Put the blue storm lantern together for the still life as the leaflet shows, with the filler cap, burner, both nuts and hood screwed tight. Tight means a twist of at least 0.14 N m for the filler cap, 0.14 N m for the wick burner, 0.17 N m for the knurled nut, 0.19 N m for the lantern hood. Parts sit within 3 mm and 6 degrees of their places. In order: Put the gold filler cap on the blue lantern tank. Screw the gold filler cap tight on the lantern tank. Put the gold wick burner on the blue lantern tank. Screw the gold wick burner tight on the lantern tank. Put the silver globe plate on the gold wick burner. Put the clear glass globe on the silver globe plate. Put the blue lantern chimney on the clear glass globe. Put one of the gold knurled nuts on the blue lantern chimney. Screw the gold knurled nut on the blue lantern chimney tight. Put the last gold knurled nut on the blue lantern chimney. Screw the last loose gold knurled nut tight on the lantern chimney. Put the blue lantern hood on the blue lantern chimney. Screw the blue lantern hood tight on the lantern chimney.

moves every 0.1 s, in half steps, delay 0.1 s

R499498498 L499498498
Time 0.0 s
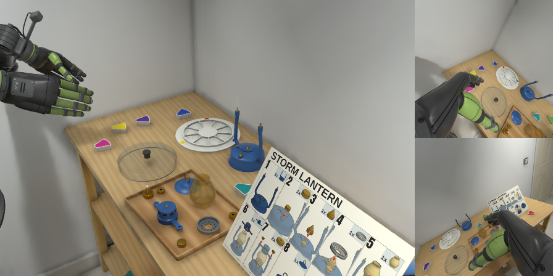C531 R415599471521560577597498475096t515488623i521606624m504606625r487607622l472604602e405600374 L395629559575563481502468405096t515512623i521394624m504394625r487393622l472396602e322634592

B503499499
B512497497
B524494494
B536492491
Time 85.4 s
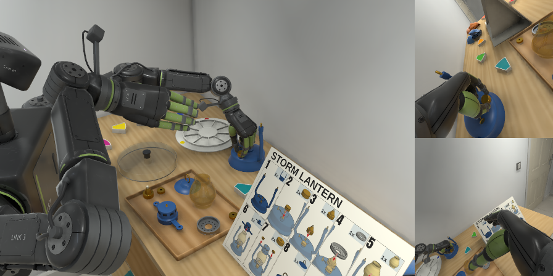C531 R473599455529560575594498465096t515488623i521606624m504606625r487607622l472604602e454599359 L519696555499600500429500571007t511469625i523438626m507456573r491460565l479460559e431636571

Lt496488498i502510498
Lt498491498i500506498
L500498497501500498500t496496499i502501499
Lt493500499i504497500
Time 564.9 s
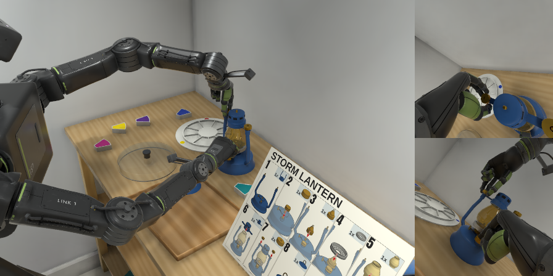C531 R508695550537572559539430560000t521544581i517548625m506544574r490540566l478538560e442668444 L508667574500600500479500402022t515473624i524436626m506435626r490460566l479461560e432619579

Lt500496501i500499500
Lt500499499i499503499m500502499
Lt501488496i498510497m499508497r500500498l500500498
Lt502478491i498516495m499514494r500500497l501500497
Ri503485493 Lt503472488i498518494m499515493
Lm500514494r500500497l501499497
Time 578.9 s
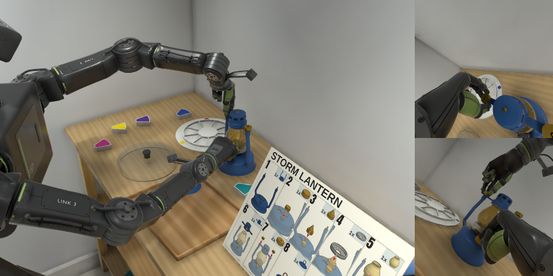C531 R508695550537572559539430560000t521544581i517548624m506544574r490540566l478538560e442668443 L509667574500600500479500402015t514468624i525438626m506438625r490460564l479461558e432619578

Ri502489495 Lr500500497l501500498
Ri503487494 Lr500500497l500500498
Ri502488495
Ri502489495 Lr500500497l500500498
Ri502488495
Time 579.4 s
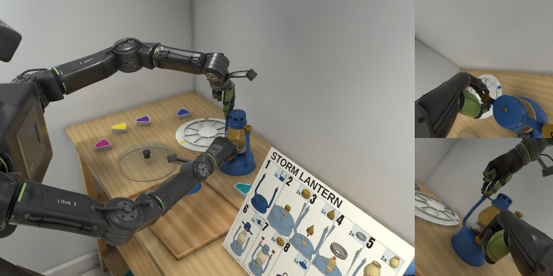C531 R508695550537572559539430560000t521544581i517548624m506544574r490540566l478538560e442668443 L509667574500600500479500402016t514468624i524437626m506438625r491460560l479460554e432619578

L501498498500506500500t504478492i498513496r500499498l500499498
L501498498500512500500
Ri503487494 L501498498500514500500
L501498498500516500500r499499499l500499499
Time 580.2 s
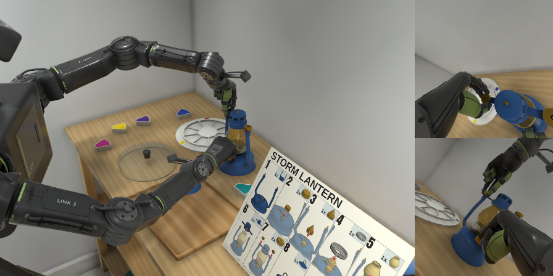C531 R508695550537572559539430560000t521544581i517548624m506544574r490540566l478538560e442668443 L509667574500600500462500408015t517468624i525438626m506439625r490459557l478458551e430619582

Ri503487494 L504496498500518500500r500498499
Ri503486494 L504496498500518500500m500512495
L504496498500518500500
Ri503487494 L504496498501516498500
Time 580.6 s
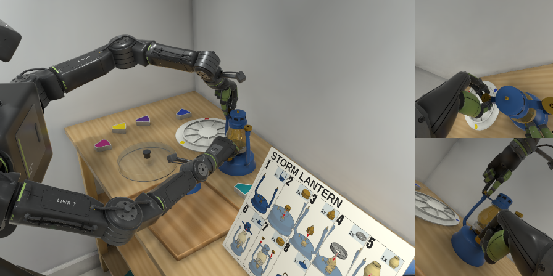C531 R508695550538572559539430560000t521544581i517548624m506544574r490540566l478538560e442668443 L509667574499600500449500414014t519467624i525438626m506440625r490457556l478458551e427619586

L504496498501512498500t498470487
Ri503487494 L505496496500508500500
Ri503485494 L505496496498508499500
Ri503486494 L502496497498508499500t496470487m500510495e496492505
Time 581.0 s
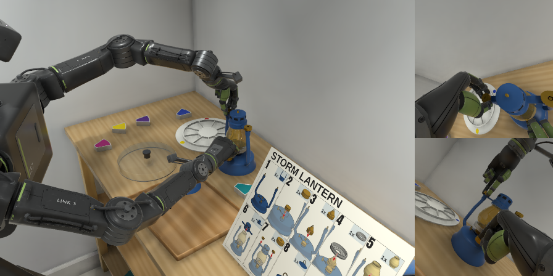C531 R508695550538572559539430560000t521544581i517548624m506544574r490540566l478538560e442668444 L509667574500600500444500417013t519467624i525438626m506440625r490457556l478458551e426619587

L502496497500508500500
Ri502489495 L502496497500506500500
Ri502489495 L502496497500506500500
L501498498500500500500t494471487
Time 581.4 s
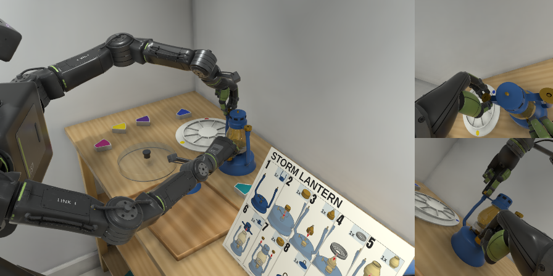C531 R508695550538572559539430560000t521544581i520546624m506544574r490540566l478538560e442668444 L509667574500600500440500420013t520467624i525438626m505440625r490457556l478458551e425618588

hold
Ri499488494
Ri498489495 L501498498500500500500
hold
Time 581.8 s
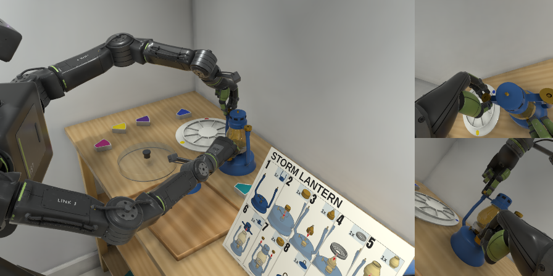C531 R508695550537572559539430560000t521543581i518546624m506544574r490540566l478538560e442668444 L509667574500600500441500419013t519467624i525438626m505440625r490457556l478458551e425618588

Lt493471487
Lt496484495i497510497m500506498
Ri502490495 Lt500498500i500501500m500501500
Lt500502500i500498500m500498500
Lt500503500i501496500m500496500
Lt498508499i500491499m500490500r500501502l500501501
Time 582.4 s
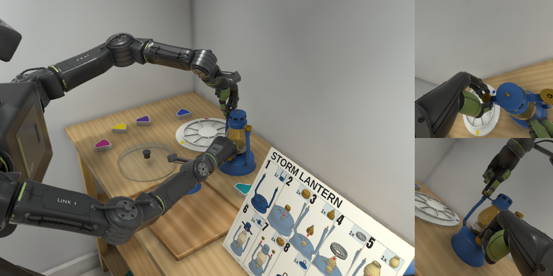C531 R508695550537572559539430560000t521543581i517546624m506544574r490540566l478538560e442668444 L509667574500600500441500419017t520470625i526436626m505439625r490457556l478458551e425618588

Lt496510499i499491499m501487500r500502504l501502503
Lt496507500i498495500m501491500r500504505l501502506
Lt497503500m501497500r500501506l501502504
L500492497m501501500r500500504l500500502
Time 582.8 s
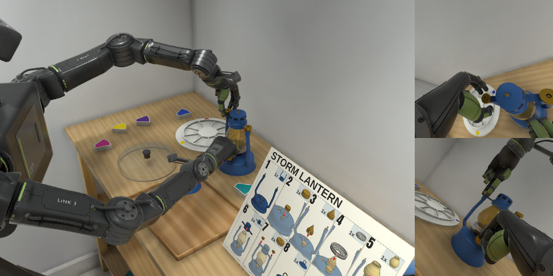C531 R508695550537572559539430560000t521543581i517546624m506544574r490540566l478538560e442668444 L509667574500600500441500419037t516479624i524427625m506426625r490460561l479461555e425618588

L500478497t499499500r500499503l500500502
Ri501490496m501500500 L500466497r500500502
L498460499r500500502
Ri501491496 L500458497l500500502
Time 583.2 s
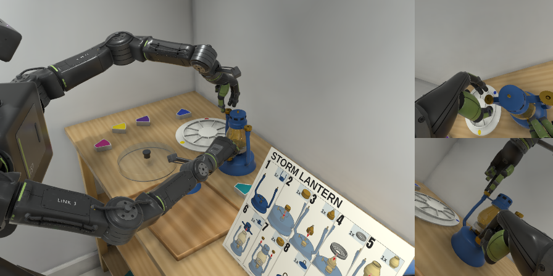C531 R508695550537572559539430560000t521543581i517547624m506544574r490540566l478538560e442668444 L509662574500600500441500419036t515478624i524428626m506428625r490459565l479461558e425617588

Ri501491496 L500460497
Rm499500500 L500464500
L499470502
L499482502
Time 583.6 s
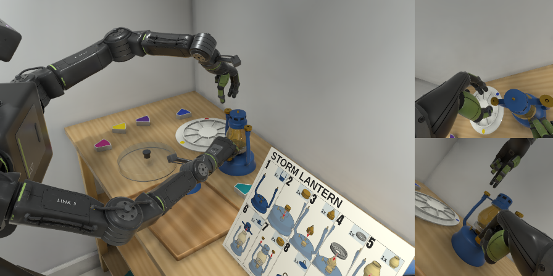C531 R508695550537572559539430560000t521544581i517548625m506544574r490540566l478538560e442668444 L509654574500600500441500419035t515478624i524428626m506428625r490459565l478461559e425614587

Ri502488495 L500492500
hold
hold
R498512486 Lr500501501
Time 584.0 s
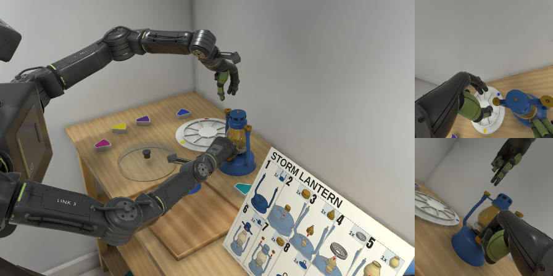C531 R508695550537572559539430560000t521544581i517548625m506544574r490540566l478538560e442668443 L508652574500600500441500419035t515478624i524428626m506428625r490459565l478461560e425613587

R493494479
R490478474
R485464468
R482454458500502500500i499501501
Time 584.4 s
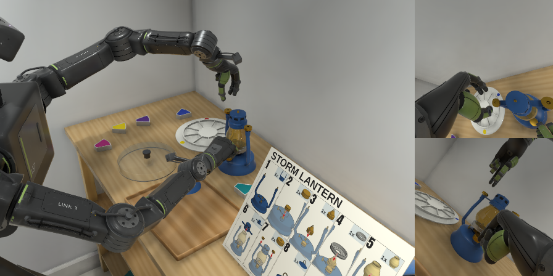C531 R506692545537573557540432561000t521543581i519539621m506544574r490540566l478538560e442669436 L509653574499600500441499419035t515478624i524428626m506428625r490460566l478461560e425613587

R483454444500506500500i499506502
R482460422500512500500i499506503
R481462407500514500500i499506503
R483464398500516500500i499504502
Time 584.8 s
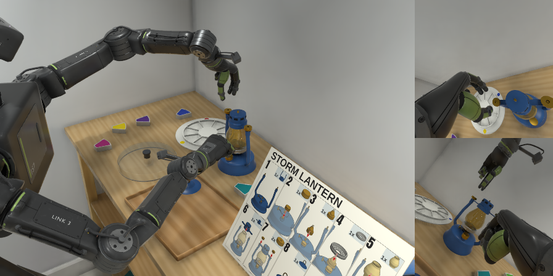C531 R503683529542573554545432558000t521544581i518546624m506544574r490540566l478538560e440673420 L509652574500600500441500419035t515478624i524428626m506428625r490460566l478461560e425613587

R487466399500516500500
R487466399500516500500
R486466401500516500500
R486468401500516500500
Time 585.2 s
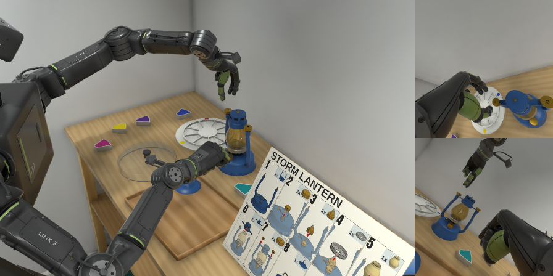C531 R500677510547573549551432553000t521544581i517548624m506544574r490540566l478538560e435675407 L509652574499600500441500419035t515478624i524428626m506428625r490460566l478461560e425613587

R487468399500516500500
R485470405500516500500
R483470411500514500500
R483472418500512500500
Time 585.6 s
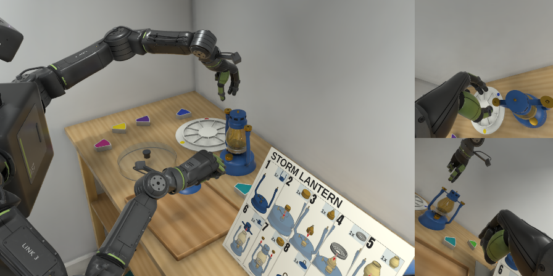C531 R497670489553573543557432546000t521544581i517548624m506544574r490540566l478538560e428673392 L509652574499600500441500419035t515478624i524428626m506428625r490460566l478461560e425613587

R486474426500512500500
R488478437502510501500
R490482447499508502500
R494484452500508500500
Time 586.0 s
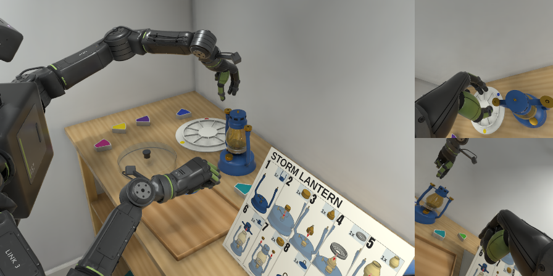C531 R495665473556573539560432541000t521544581i517548624m506544574r490540566l478538560e421669380 L509652574500600500441500419035t515478624i524428626m506428625r490460566l478461560e425613587

R495486458500508500500
R493488467
R495488474500504500500
hold
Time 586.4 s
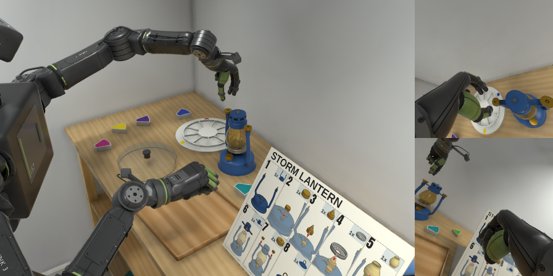C531 R494662464558573535562432538000t521544581i517548624m506544574r490540566l478538560e416665372 L509652574500600500441500419035t515478624i524428626m506428625r490460566l478461560e425613587

hold
hold
R498498499
L495500496
L488506483500504500500
